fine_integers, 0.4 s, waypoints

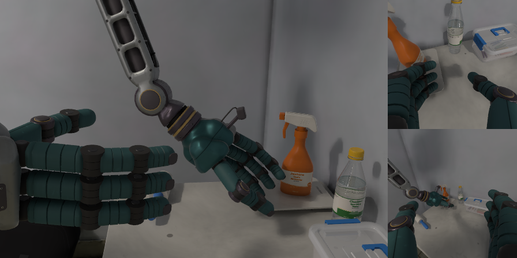R 646 -216 328, 85 53 -7, 52 -85 -10, 202, tips 0 -119 232, 37 116 235, 0 116 235, -37 116 235. L 962 66 83, 74 -21 -63, -28 -96 -1, 92, tips 0 61 232, 37 -59 235, 0 -59 234, -37 -59 234. Camera 717 -768 553, 8 94 -34, 100 -9 0
64562,-21595,32784,-19708,-4597,-17838,20170,0,-11902,23208,3685,11634,23473,0,11634,23473,-3685,11634,23473,96205,6610,8318,27106,-3949,12831,9157,0,6132,23160,3685,-5873,23453,0,-5855,23434,-3685,-5870,23444

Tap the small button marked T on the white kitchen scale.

64569,-21590,32778,-19714,-4606,-17849,20170,0,-11901,23209,3685,11633,23474,0,11633,23473,-3685,11633,23473,96096,6524,7224,27097,-3964,12834,9202,0,6173,23165,3685,-5897,23457,0,-5878,23439,-3685,-5887,23445
